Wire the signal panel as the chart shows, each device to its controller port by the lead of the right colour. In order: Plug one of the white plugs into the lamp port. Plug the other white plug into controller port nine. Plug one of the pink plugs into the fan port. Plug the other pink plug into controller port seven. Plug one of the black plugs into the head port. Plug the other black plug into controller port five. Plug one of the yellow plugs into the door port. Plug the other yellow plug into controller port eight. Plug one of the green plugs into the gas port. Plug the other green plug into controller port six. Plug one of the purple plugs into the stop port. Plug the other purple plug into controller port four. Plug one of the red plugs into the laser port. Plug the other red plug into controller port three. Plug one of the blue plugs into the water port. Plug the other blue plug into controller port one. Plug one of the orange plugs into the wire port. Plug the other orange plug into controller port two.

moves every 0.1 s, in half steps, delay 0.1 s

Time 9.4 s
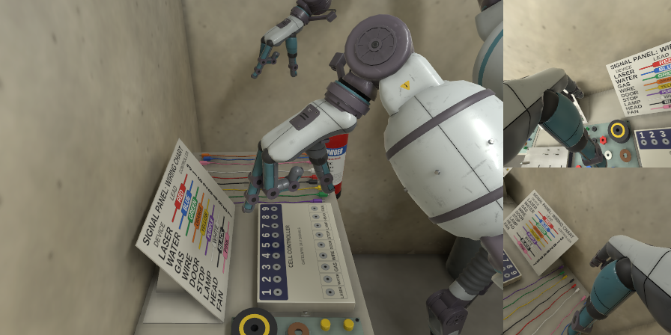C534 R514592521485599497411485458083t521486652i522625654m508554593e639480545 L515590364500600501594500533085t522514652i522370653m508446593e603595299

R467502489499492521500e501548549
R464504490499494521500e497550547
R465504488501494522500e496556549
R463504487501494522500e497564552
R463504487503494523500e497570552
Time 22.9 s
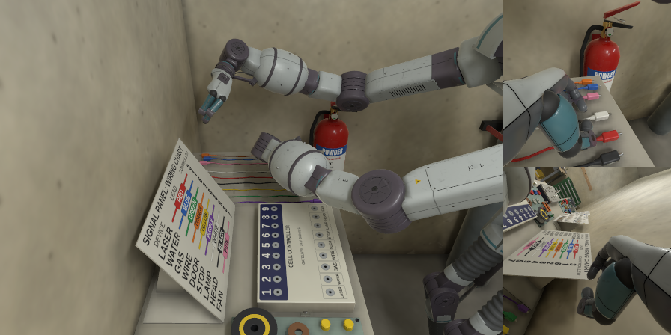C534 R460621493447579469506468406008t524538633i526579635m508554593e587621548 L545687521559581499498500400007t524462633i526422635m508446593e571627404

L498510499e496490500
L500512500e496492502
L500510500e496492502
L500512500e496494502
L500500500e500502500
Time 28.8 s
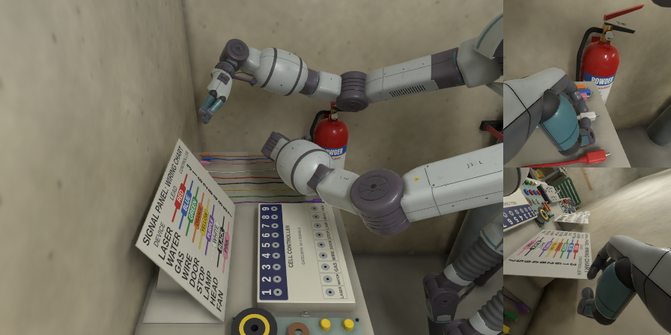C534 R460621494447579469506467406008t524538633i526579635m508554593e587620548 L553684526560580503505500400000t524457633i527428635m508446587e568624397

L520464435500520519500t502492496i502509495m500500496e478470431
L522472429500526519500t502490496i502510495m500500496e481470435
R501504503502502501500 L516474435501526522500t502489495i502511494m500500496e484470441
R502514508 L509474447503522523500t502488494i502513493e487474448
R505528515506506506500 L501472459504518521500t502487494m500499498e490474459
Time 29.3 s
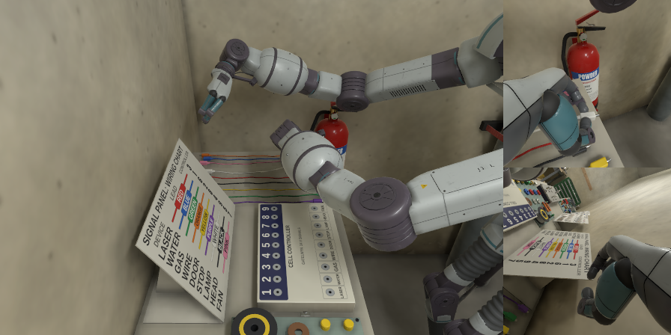C534 R460622494447579470505468405008t524538633i526579635m508554593e587621548 L557676509543590494487500401000t524457633i527428635m508446581e563617380

R509544524508510510500 L502476466503514518500e491476464
R511560532512514512500 L501476468502512520500m500499499
R511568537513516513500 L500472465504514524500t502489495i502512494
R513576540514518515500 L498466464507514527500t502487494i503513493
R515582541516518516500 L501466463508514530500
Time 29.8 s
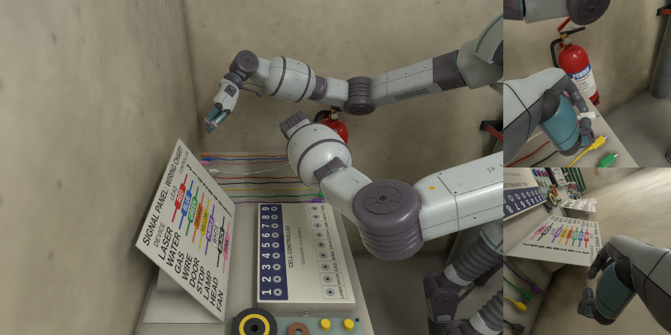C534 R461635502437576484497477403008t524538633i526579635m508554593e599631555 L557669500523597494474500403000t524457633i527428636m508445579e561610369

R515584541517518515500 L501464468509512531500
R515580541517516515500 L499464474511510532500
R515580541518516513500 L497464482513508533500e497468454
R515582541518516513500 L498466487511506532500t502489495i501512493
R512584542518516513500 L500474493507504523500t502493497i500509495m500499499
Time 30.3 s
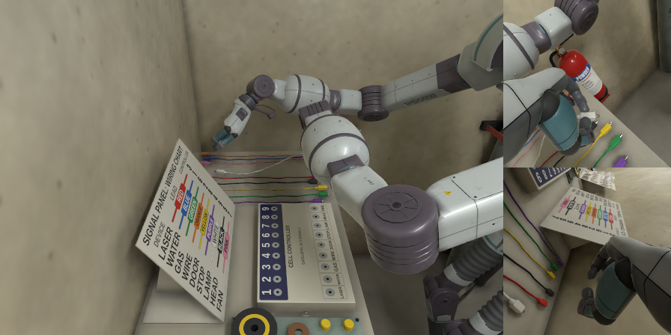C534 R465656513427568505485491402008t524538633i526579635m508554593e614640560 L555660493493600503466500406000t524456632i528428636m508445579e561602356

R512582542518514513500 L498486496504502512500t502492497
R509554528514510508500 L500496500502500504500t502495498i501506497
Li501506497
hold
R501500498500500500500
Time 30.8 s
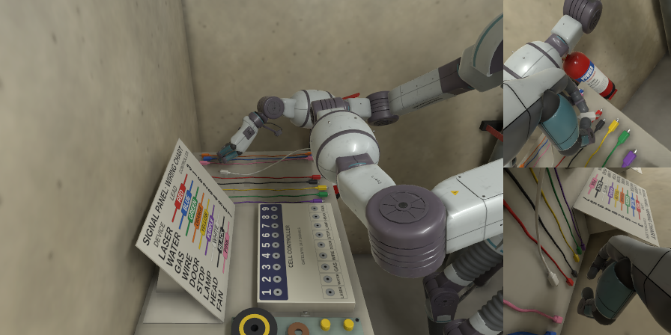C534 R467669521423562518477500403008t524538633i526579635m508554593e620644562 L554657493484599506465500406001t524457633i527428636m508444578e561601355

R501502498
hold
R499498497
hold
hold
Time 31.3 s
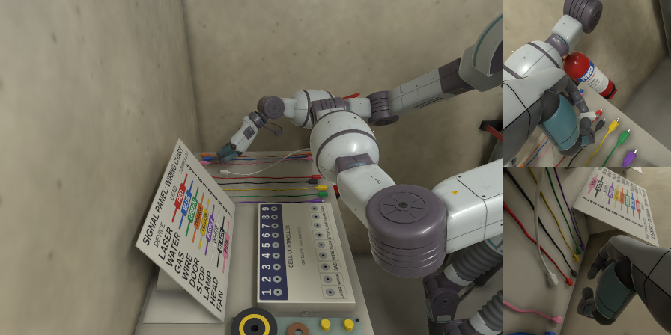C534 R467669521423561518477500403008t524538633i526579635m508554593e620644562 L554657493484599506465500406001t524457633i527428636m508444578e561601355

R501500498
hold
hold
R503522502501502503500
R507544504501502505500
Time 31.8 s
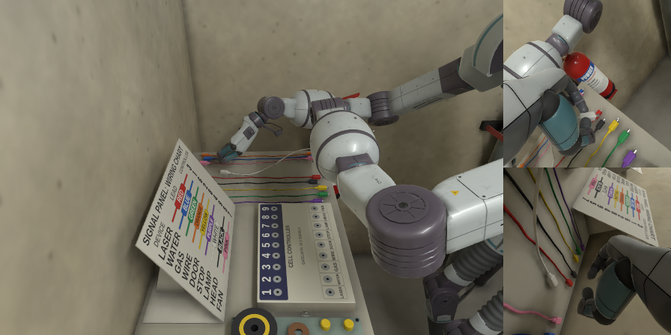C534 R467670521423561519476500403008t524538633i526579635m508554593e621645561 L554657493484599506465500406001t524457633i527428636m508444578e561601355

R510560503500502507500
R506552506502502508500
R505534503
hold
R500500500
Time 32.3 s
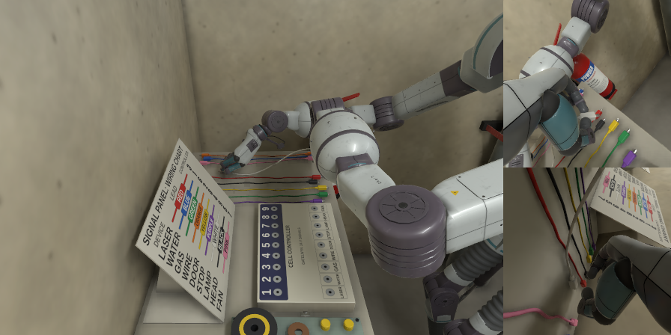C534 R468680521421557520475500403008t524538633i526579635m508554593e625649560 L554657493485599506465500406001t524457633i527428636m508444578e561601355

hold
hold
hold
R500504500
R500508500
R498510499
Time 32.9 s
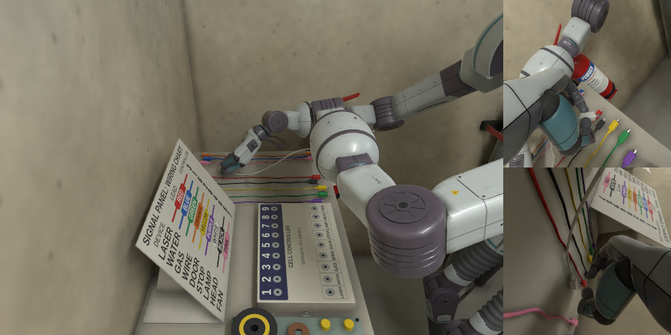C534 R468681521421557521475500403008t524538633i526579635m508554593e625649560 L554657493484599506465500406001t524457633i527428636m508444578e561601355

R497510501500502500500
R497510501
R498510499
R498510499
R500510500
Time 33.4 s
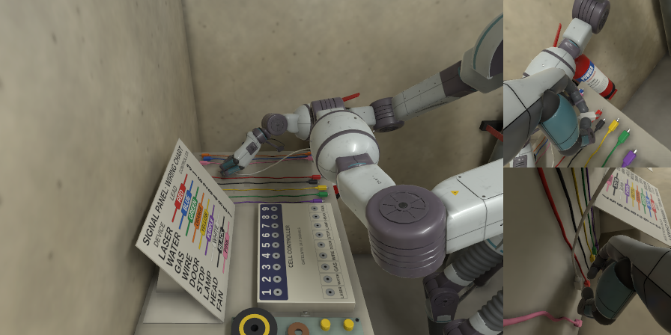C534 R468684521421557521474500403008t524538633i526579635m508554593e625650559 L554657493484599506465500406001t524457633i527428636m508444578e561601355

R500512500
R500510500
R500510500
R500510500
R500512500
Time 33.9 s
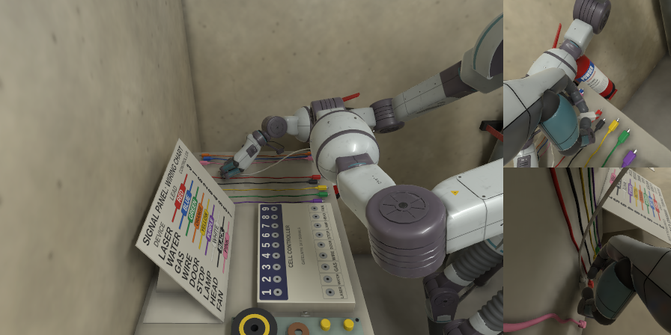C534 R468686521421557521474500403008t524538633i526579635m508554593e625651558 L554657493484599506465500406001t524457633i527428636m508444578e561601355

R500510500
R500510500
R500510500
R500512500
R500500500
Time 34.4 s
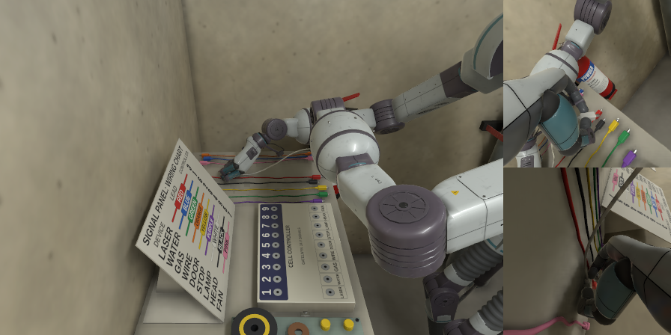C534 R468688521421557521474500403008t524538633i526579635m508554593e625651557 L555657493484599506465500406001t524457633i527428636m508444578e561601355

hold
hold
Ri500500501
hold
hold
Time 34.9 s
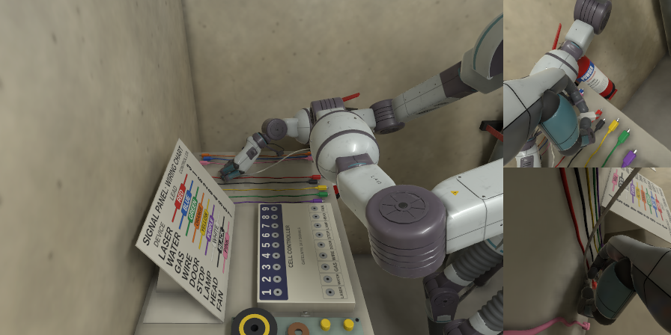C534 R468688521421557521474500403008t524538633i526579636m508554593e625651558 L554657493485599506465500406001t524457633i527428636m508444578e561601355

R499502502500498500500t500502500i500498500
Rt500504500i501494500
Rt500504500
Rt500504500i501494500
Ri501494499
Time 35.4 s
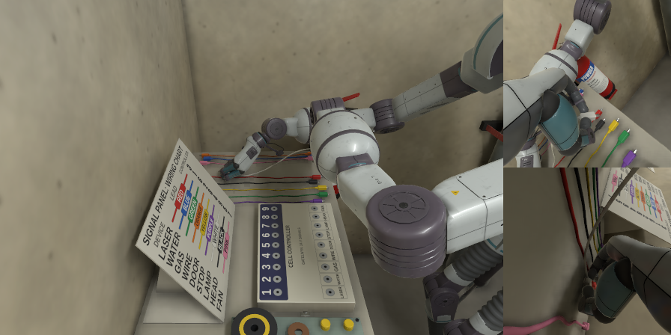C534 R468688521421557520475500403002t524542633i527574636m508554593e625651558 L554657493484599506465500406001t524457633i527428636m508444578e561601355

Rt500500499i501497498
Rt500505497i501493496m500500497
Rt501509496i502490495m500499496
Rt501510496i502490495m500500496
Rm500500496
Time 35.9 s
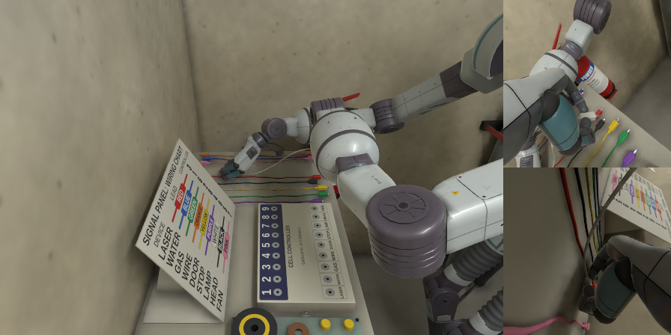C534 R468688521421557520475500403000t524543633i527572635m508554590e625651558 L554657493485599506465500406001t524457633i527428636m508444578e561601355

Rm500500496
Rm500500496
R503494499t502512494i502486493m500500496 Lt501493498i502508496
R505472499499500497500t502517492i503482490m500500496 Lt501493497i502508495
R508446495498500492500m500500496 L501498498
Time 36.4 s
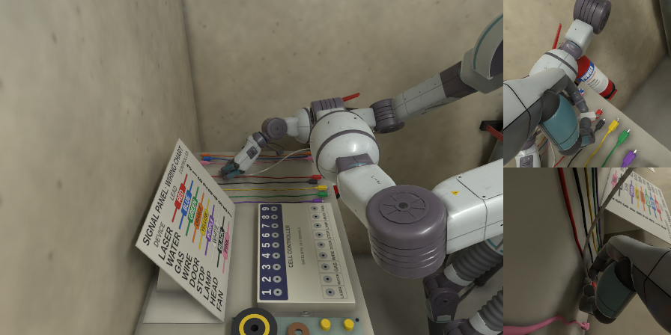C534 R468686521421558520475500403000t524543633i527572636m509554583e625650559 L554657493485599506465500406001t524457633i527428636m508444578e561601355

R508426491496502484500t503516493i503483491 L504496493501500503500
R509428489494508475500t502514494i500485492m500501498 L511492486502500504500
R507436488491514469500t503515492i501484490m500502498 L519486472503500507500
R505446484490516466500t504517491i504482489 L525480462504500509500
R503454483487518467500 L526478460503500511500t501492497i501509495
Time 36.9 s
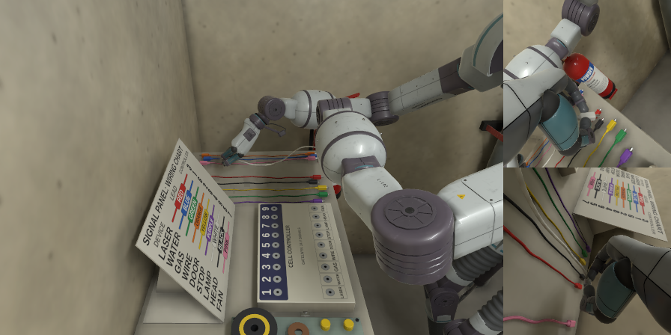C534 R471670519437575522467500406000t523543633i527572636m509556579e618643561 L558654488480598508465500406001t524457633i528428635m508444578e562600348

R504460481487520467500 L524480461503500511500t502490496i502511494
R507466481486520466500 L519484460504500509500t502488495i502513493
R507466476485518467500 L516486458504500509500t502490496i502511494
R512466465483516466500 L512488456504500512500t501493498i501508496
R518466450483516466500t503517491 L509490454504500512500t502493497e521490445
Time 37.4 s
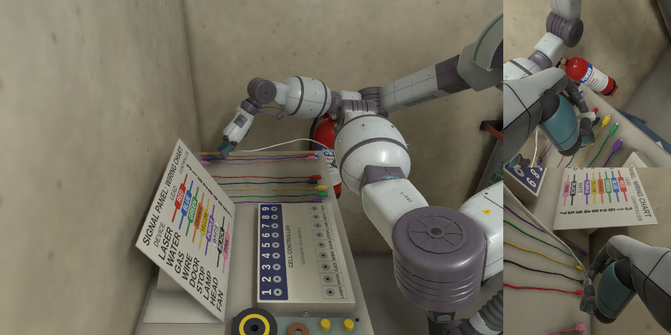C534 R474661513465592519452500412000t523543633i527572636m509556578e607638557 L562650477470595511465500406001t524457633i527428635m508444578e567599335

R526466434482516468500 L504494451505502510500
R531468416480514467500 L502496450504504509500t502492497i502509495
R537470408479512469500 L501500452503504511500t501493497
R537472403479512469500 L498498452503506511500
R540478403478514471500 L499498451504506509500
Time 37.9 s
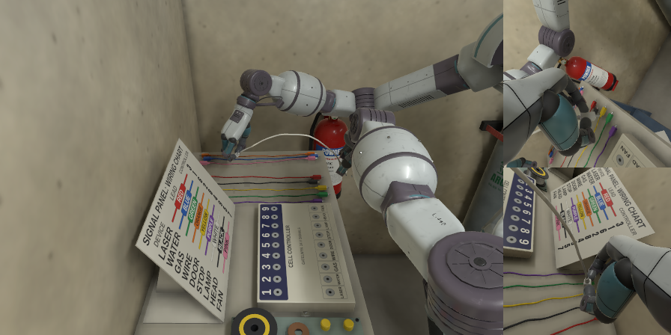C534 R484653491494600505441500419000t523543633i527572636m509556578e598637548 L562648465461591516462500407001t524457633i528428635m508444578e574597321

R540482405476514469500 L499498451505508510500
R541486412475514471500 L499500448505510510500
R537494427475512471500 L499500448505512510500
R533504441474512473500t503514493i503484490 L497498451504512509500
R526512453473512472500t503512494i503486492 L496498456504512509500e536480452
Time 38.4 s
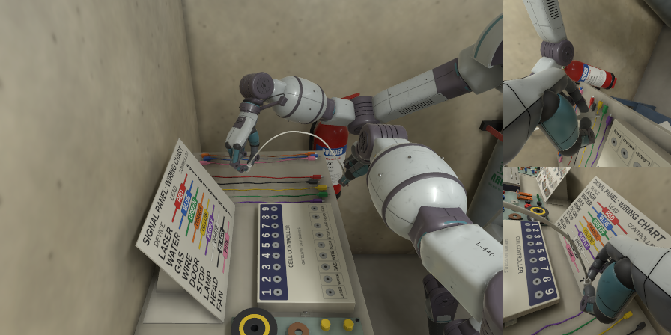C534 R495651469518597483431500427000t523543633i527572636m509556578e596642538 L562648452454586524454500411001t524457633i528428635m508444578e584595306

R525520459472514474500t502508496i502490494m500500499 L495500457504512509500e535478453
R527528463470514475500 L493500454504514509500
R538544464472512476500 L492502444507518509500
R547556472476510481500 L490498436508522510500
R561572483t502508497i502491495m500500501 L488500434508522510500t502491497i501510495
